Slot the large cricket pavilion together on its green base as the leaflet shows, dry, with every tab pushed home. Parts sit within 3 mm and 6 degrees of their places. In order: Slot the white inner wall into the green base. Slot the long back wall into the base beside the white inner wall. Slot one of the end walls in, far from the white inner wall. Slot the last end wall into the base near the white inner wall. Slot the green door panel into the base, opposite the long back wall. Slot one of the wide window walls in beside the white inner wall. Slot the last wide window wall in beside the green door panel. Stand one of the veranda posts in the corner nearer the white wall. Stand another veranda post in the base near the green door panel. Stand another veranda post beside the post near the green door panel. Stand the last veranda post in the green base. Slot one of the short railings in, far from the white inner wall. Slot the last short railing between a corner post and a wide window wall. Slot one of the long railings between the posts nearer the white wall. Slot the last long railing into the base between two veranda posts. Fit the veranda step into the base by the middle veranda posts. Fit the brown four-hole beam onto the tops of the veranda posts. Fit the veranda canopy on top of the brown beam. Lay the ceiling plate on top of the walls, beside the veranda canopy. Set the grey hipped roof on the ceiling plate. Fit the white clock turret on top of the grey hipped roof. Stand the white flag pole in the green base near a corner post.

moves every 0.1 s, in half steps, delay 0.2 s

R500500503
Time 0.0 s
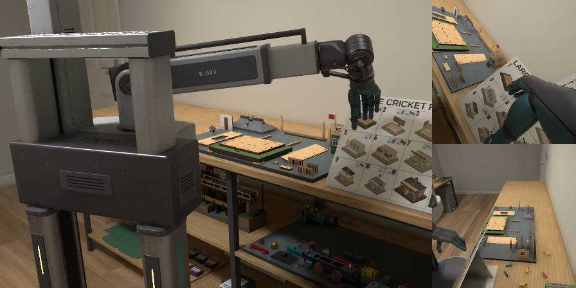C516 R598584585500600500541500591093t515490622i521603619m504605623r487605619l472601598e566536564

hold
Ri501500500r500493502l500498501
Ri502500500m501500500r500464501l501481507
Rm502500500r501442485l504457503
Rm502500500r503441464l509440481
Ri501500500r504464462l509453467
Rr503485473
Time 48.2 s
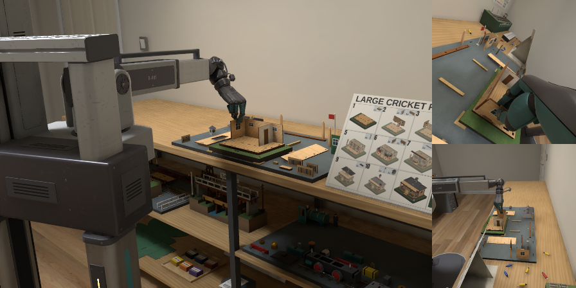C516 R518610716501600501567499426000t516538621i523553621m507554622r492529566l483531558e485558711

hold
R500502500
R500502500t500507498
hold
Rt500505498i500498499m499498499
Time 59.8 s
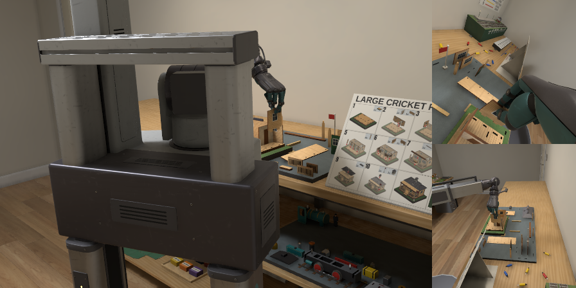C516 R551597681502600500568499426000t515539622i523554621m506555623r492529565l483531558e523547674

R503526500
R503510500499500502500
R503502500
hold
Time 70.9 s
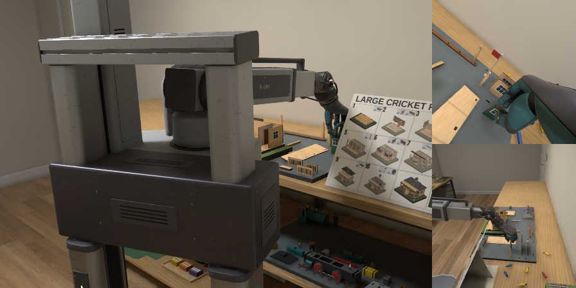C516 R603617671500600499574500567015t515533622i523562623m506562623r492531578l482532570e568563631

hold
Rt500502500i500498500m500498500
Rt500505500i500495499m500495500
Rt500505500i500495499m500495500
Rt500505500i500495499m500495500
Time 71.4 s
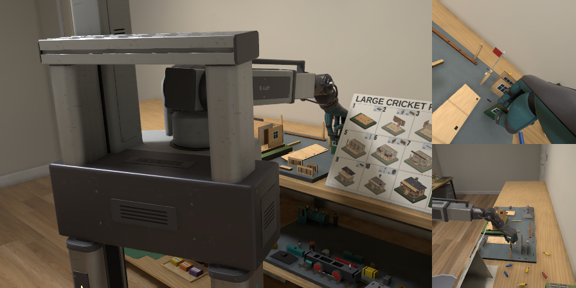C516 R603618671500600499574500567014t515533622i523562623m506562623r492531578l482532570e568565631

Rt500504500i500496499m500495500
Rt500504500i500496499m500495500
Rt500501499i500499500m500499499
R500502500t501506497i500499499m500498498r500499498l501500499
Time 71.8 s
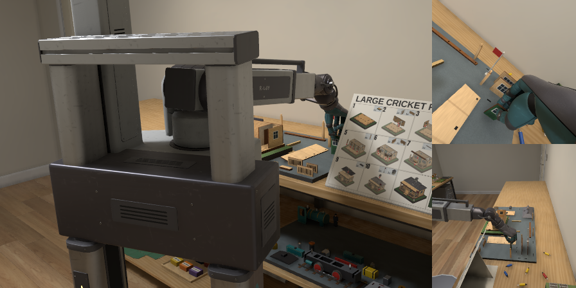C516 R603618671500600499574500567002t515538622i524556621m506556623r492531578l482532570e568565631

Rt501511495i499497499m499496497r500499496l501499496
Rt501512495i499495498m499494497r500499496l502499496
R502500501r500499496l502499496
Rt501510497i499496499r500499496l502500496
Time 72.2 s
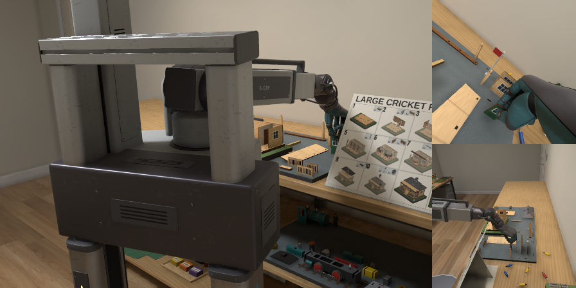C516 R603619671500600499574500567001t515540621i524555621m506555623r492531577l482532569e568565631

R502492501t501509497m500495498r500499496l501499496
R502484501t501508497r500499496l501499496
R500472500t501507497m500496498r500499496l500499496
R500458500i499497499r500499496
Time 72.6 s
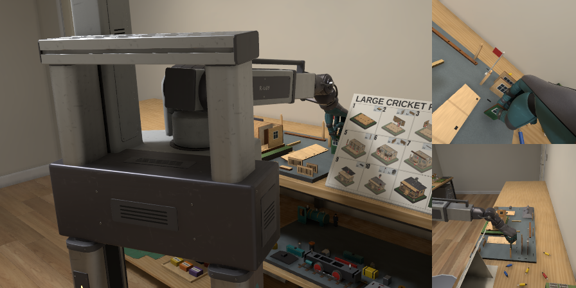C516 R603618671500600500574500567000t515540622i524555621m506555623r492530572l484531563e568564631

R499434502r500499496l500501498
R495416504i500498499r500500496
R474412509m500497499
R451424514
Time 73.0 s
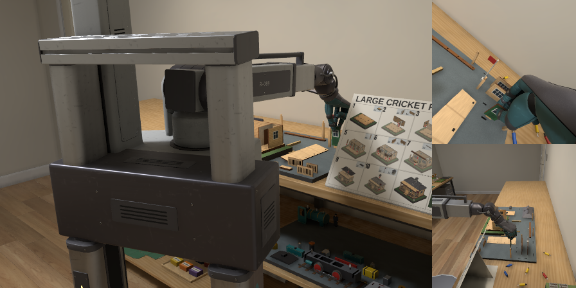C516 R603608671500600500574500567000t515539622i523554621m506555622r492528568l483530559e568556631

R425450520
R407476525500498500500t501507497r500501498
R400488527
R400492527t501506498l500500501
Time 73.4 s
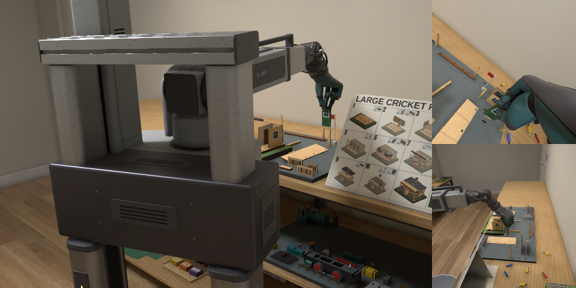C516 R592592674501600500574500567000t515539622i524554621m507555623r492529566l483531558e559543632

R400492527
R400492527500498500500
R400492527
R403492527
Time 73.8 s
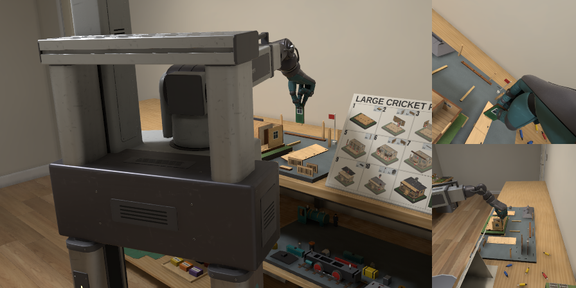C516 R570589680501600500574499567001t515539622i524554621m507555623r492529565l483531558e540541636

R400492527
R400492527500498503500
R403502527
R411518525
